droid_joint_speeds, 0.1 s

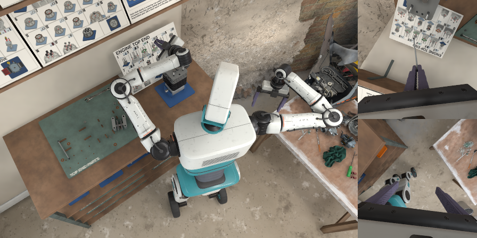R joints 72 109 -55 135 -63 105 -119, 196 -388 179, -18 10 -98, -50 -87 0, 128. L joints 122 23 -88 103 -121 102 -61, 570 121 432, 85 27 -46, -49 75 -45, 6. Torso joints 401. Base. Camera -367 295 1465, 43 -14 -89, -27 -96 2

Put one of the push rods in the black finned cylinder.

[0.00, 0.00, 0.01, 0.01, 0.01, 0.00, 0.01, 0.00, 0.01, -0.27, -0.13, -0.13, 0.11, 0.00, -0.50, 1.00, 0.000, 0.000, 0.000, 0.00]
